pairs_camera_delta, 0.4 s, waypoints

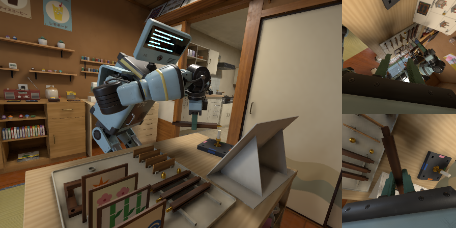R 97 47 651, 2 90 43, 15 -43 89, 17. L 168 -102 974, -35 71 -61, 37 -49 -78, 40. Base. Camera 360, 9 -98 -19

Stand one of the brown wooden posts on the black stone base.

R: position x=-1 y=-39 z=+63 rotation rx=+3.3 ry=-33.7 rz=-19.4 grip=-17 | L: position x=-17 y=-6 z=-92 rotation rx=-21.4 ry=+17.7 rz=-17.5 | base forward=+0 left=+0 turn_left=+0.0
